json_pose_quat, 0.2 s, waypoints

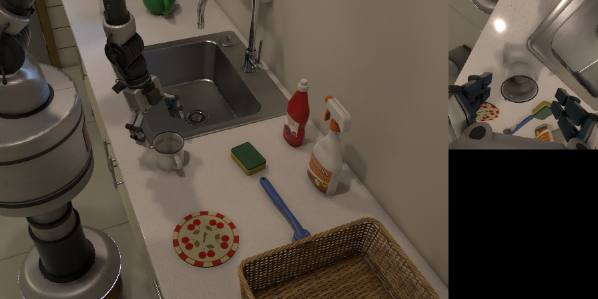R 355 -115 1015, 24 -20 -95, 87 48 11, 120. Camera 128 -1029 1879, 30 64 -71, 92 -38 4
{"arm": {"position": [0.355, -0.115, 1.015], "rotation": [0.155, 0.508, 0.847, -0.027], "gripper": 0.120}}

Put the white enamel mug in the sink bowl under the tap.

{"arm": {"position": [0.365, -0.133, 0.972], "rotation": [0.204, 0.462, 0.859, -0.085], "gripper": 0.106}}
